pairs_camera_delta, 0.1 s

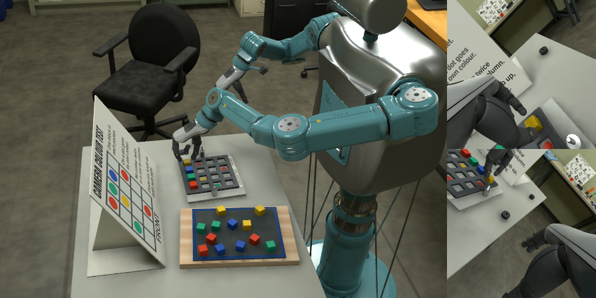R 20 -151 1779, 9 78 62, -95 25 -18, 96, tips 15 -12 123, 21 106 124, 4 106 125. L -113 24 1595, -1 80 60, 98 -13 18, 14, tips 15 -26 124, 15 -67 126, 7 -43 74. Base. Camera 1024, 2 -80 -60

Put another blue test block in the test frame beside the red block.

R: position x=+0 y=+0 z=+0 thumb thumb_x=+0 thumb_y=+0 thumb_z=+0 index index_x=+0 index_y=+0 index_z=+0 | L: position x=+3 y=-16 z=-20 rotation rx=+0.0 ry=-0.6 rz=-0.4 grip=-1 thumb thumb_x=+0 thumb_y=+0 thumb_z=+0 index index_x=+0 index_y=+0 index_z=+0 middle middle_x=-1 middle_y=+0 middle_z=-1 | base forward=+0 left=+0 turn_left=+0.0
